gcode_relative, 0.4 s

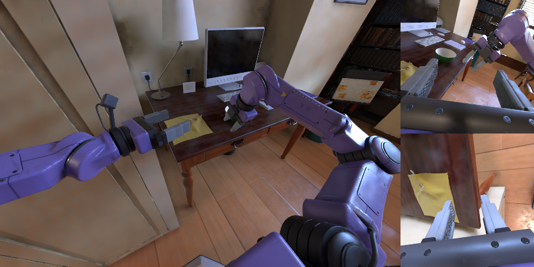R 466 -350 182, 42 -2 -91, -91 -2 -42, 45. L 437 -112 288, 29 -96 -7, -95 -29 12, 94. Camera 126 -38 503, 68 -34 -65, -45 -89 0

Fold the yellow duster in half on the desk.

T1 G91 G1 X26.7 Y4.8 Z3.5 A-9.6 B-2.2 C12.5 S37.8
